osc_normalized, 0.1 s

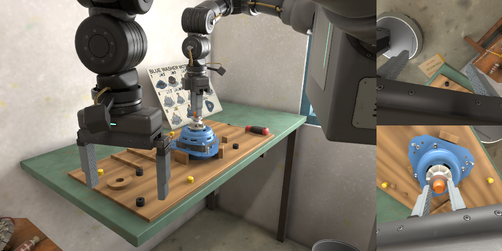R 455 -276 171, 0 0 -100, -61 79 0, 31. L 420 271 205, 0 0 -100, 100 1 0, 110. Base. Camera 217 611 430, 27 -91 -32, -96 -29 -1

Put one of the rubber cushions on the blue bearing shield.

[-0.016, -0.010, 0.035, 0.000, 0.000, 0.000, 0.35, 0.000, 0.000, 0.000, 0.000, 0.000, 0.000, -1.00, 0.000, 0.000, 0.000]
